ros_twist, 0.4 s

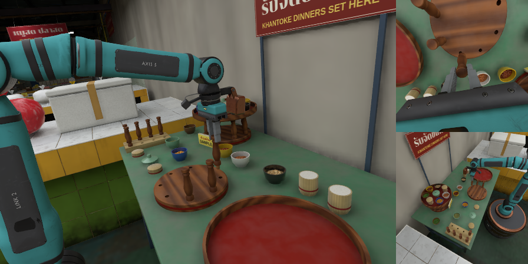R 622 -6 185, 0 0 -100, 0 100 0, 25. Base. Camera 233 -664 465, 42 85 -31, 87 -48 -13

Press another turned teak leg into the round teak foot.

twist: {linear: {x: 0.000, y: -0.003, z: -0.001}, angular: {x: 0.00, y: 0.00, z: 0.00}}
gripper: {position: 0.000}
cmd_vel: {linear: {x: 0.000, y: 0.000}, angular: {z: 0.000}}
